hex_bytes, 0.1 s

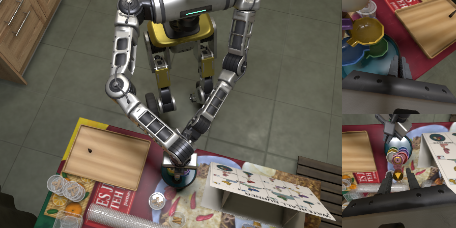R 32 1122 251, 0 100 0, 100 0 -7, 37. L -1 1317 348, -59 70 -40, -55 1 83, 8. Camera 2070, 0 93 38, 100 0 0

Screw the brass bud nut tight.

8008008007FF7FD617A8B800800800800800800FFB
